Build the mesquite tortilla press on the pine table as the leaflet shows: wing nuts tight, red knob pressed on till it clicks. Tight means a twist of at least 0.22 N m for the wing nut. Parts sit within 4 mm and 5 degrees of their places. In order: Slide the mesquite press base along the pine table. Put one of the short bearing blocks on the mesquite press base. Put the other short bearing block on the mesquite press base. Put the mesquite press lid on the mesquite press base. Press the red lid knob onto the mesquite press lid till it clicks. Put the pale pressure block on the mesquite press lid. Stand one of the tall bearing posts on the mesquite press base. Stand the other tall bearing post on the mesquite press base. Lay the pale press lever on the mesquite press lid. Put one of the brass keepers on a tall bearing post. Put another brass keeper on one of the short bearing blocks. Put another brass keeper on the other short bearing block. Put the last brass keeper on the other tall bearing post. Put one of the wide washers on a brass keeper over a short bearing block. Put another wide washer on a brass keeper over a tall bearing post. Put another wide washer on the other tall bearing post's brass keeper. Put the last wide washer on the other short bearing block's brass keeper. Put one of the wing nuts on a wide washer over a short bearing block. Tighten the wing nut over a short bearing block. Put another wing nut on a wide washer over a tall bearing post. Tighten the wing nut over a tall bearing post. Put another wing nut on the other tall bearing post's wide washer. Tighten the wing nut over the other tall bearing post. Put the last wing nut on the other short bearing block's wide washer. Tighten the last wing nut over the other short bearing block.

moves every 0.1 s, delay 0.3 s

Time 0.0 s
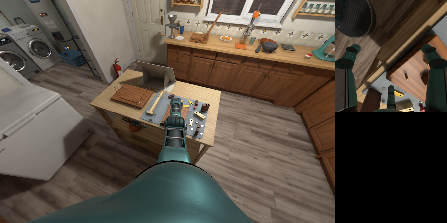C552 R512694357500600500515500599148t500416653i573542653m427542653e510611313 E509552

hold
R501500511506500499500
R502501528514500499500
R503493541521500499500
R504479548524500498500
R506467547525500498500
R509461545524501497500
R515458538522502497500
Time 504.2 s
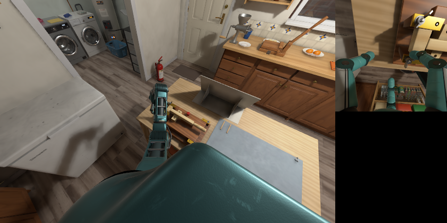C554 R484662375500600500551500414090t500448652i549528652m455526652e492625297 E447554

R495500490i498499500
R493500491i496498500
R490500493i495497500
R488500496i494497500
R488499499i493496500
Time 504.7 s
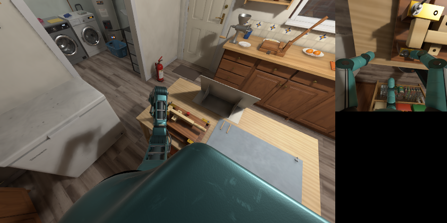C554 R483662370500600500551500414092t500448652i550529652m455526652e492628293 E447554

R489499503i492495500
R491499506i491495500
R493500509
R496500511i492495499
R499499512
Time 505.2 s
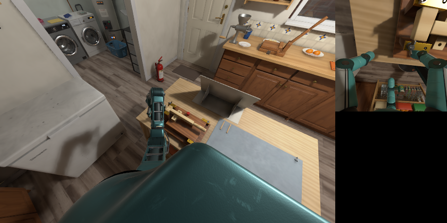C554 R478662369500600499551499414091t500448652i550529652m455526652e490629293 E447554

R502499513
R505500513i499499500
R507500511i501501501
R509500509i504502501
R510501507i505503501
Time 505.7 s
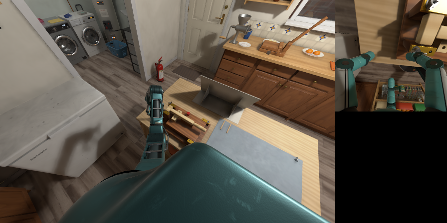C554 R477662373500600499551499414084t500448652i540523652m455526652e489626297 E447554

R512501504i507504501
R512501500i508505501
R510501497i509505500
R508501494i509505500
R506500491i508505500
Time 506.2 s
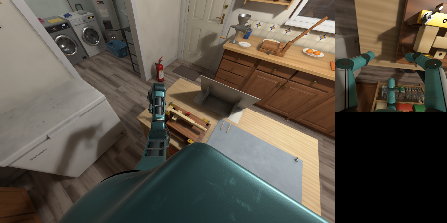C554 R481662377500600499551499414083t500448652i539523652m455526652e491624299 E447554

R503500489
R499500489
R497500489
R495500489
R493500490i499499500
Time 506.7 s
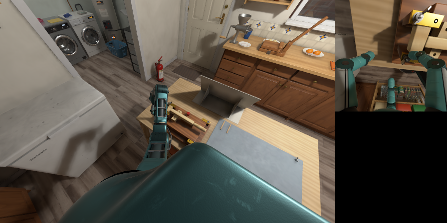C554 R484662373500600500551500414090t500448652i548527653m455526652e493626296 E447554

R491500493i497498500
R489500495i495497500
R488500498i493496500
R489500502i492495499
R491499505i491495499
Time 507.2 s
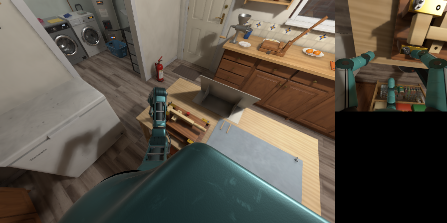C554 R481662369500600500551500414093t500448652i552530653m455526652e491629292 E447554

R493499508i491495500
R495499511i491495500
R498499512
R501499513i494497500
R504499514
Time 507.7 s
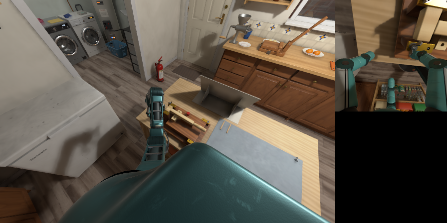C554 R477663370500600499551499414090t500448652i548528652m455526652e489628294 E447554

R507500513
R509500511i502501500
R511501508i504503501
R511500505i506504501
R512500501i508505501
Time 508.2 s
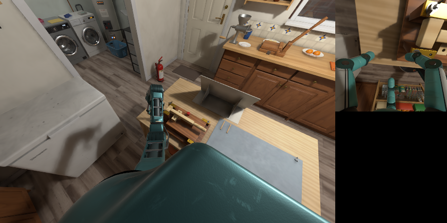C554 R478662375500600499550499414083t500448652i539522652m455526652e490625298 E447554

R511500498i508505500
R509501495i509505500
R506500493i509505500
R504500490i508505500
R502498491
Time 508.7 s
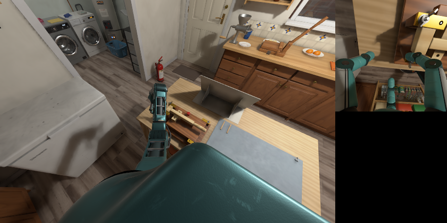C554 R483662376500600500551499414084t500448652i541524652m455526652e492624298 E447554

R501496494
R501492497
R501487498i501501500
R501486499i499500500
Ri498499500
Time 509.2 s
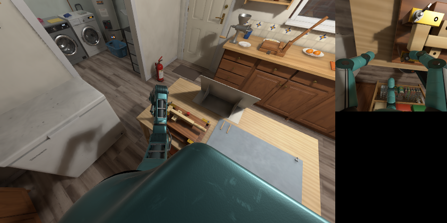C554 R484662373500600500552500414091t500448652i549528653m455526652e493626295 E447554

Ri496498500
Ri496498500
hold
Ri498499500
R500499499500499500500t500503500i498499500m503499500
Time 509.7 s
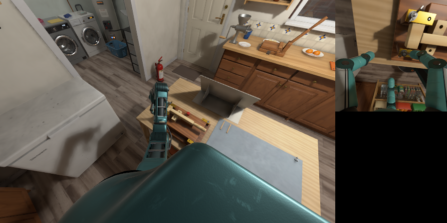C554 R484658373500600500551500414091t500448652i549528652m455526652e493625297 E447554

R503499499500491500500t500508499i493496500m507496499
R506500500500481500500t500512494i490494496m511494494
R508501501500473500500t500512491i490494493m510494491
R509501501500470500500t500511488i490494488m510494486
R510500501500468500500t500512490i489494488m510494490
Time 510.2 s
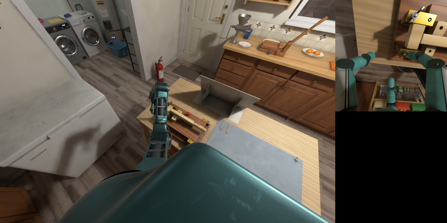C554 R484658373500600500555500417083t500451652i544526652m457525652e493625297 E447554

R509500500500468500500t500509495i497498500m502499500
R509500500500467500500t500507499i489493497m510494497
R509500500499468501500t500494503i498499497m502499498
R510500500499468501500t500495498i500500494m500500496
R509500500500470500500t500499497i502501497m498501499
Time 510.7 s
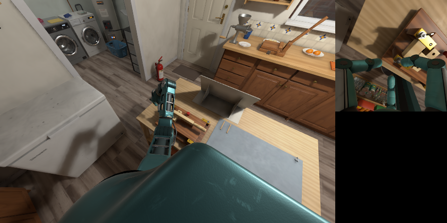C554 R489658373501600500590499456045t500471638i528516640m473516639e498620302 E447554

R508502500500474500500t500504497i500500499
R505504500500481500500t500506498i490494495m509495495
R503509500500490500500t500512495i481489489m518490489
R501515500t500500501i501501501m499501501
R500518500t500497502
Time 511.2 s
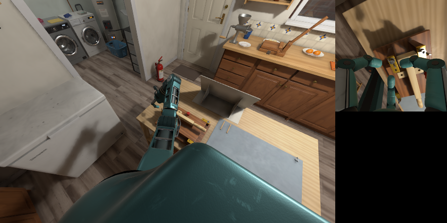C554 R493658373500600500600500509042t500470637i525515636m475514636e502609309 E447554

R500517500
R500511500
hold
hold
hold
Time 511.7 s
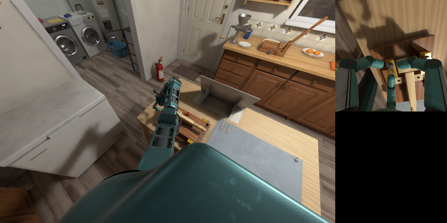C554 R494666373500600500598500517037t500473637i523513636m477513636e502608311 E447554

R499499499
R499499498500501500500
hold
hold
hold
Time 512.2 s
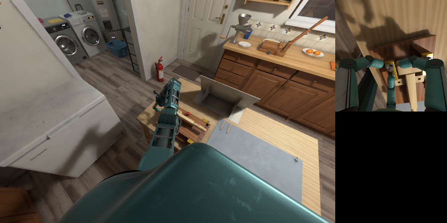C554 R494666373500600500599500517039t500472637i524514636m476514636e502608310 E447554

Rt500506500i496498500m504498500
hold
Ri496497500m504498500
Rt500503500i496497500m504498500
Rt500503500i496498500m504498500
Rt500503500i496497500m504498500
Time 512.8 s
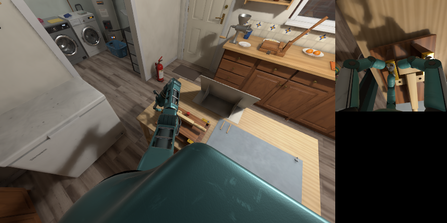C554 R494666372500600500599500517031t500477637i521512636m479512636e502609310 E447554

Rt500504500i496497500m504497500
Rt500499499i496497500m504497500
Rt500498499i496497500m504497500
Ri496497500m504497500
Ri496497500m500500499
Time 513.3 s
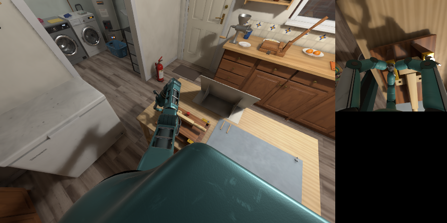C554 R494666372500600500599500517020t500481637i515509637m484509637e502609310 E447554

Ri498499499m500500499
Rt500507497i493496494m508495494
Rt500512493i486492487m516491488
Rt500513492i483490485m519489485
Rt500513491i481489483m519489483
Ri480489482m519489483
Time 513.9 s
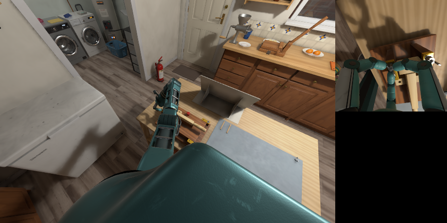C554 R494666372500600500599500516016t500480636i511506636m486508636e502609310 E447554

R500500501500504500500
R500500501500510500500
R500500501500519500500
R500500501500529500500
R500500501500535500500
